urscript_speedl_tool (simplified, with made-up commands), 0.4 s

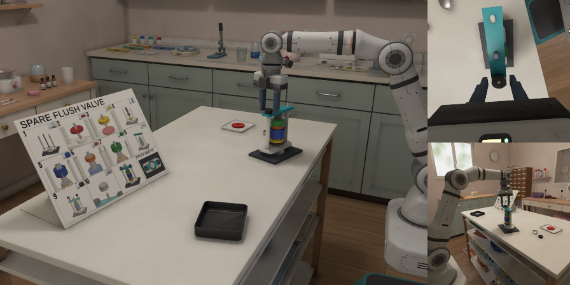R 190 412 1414, 0 100 0, 72 0 -70, 44. Base. Camera 597, 0 35 93, 100 0 0

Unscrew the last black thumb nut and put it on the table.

speedl(in_tool([0.001, 0.001, 0.001, 0.00, 0.00, 0.00]), a=5)
rq_move(188)
set_base([0.000, 0.000, 0.000])
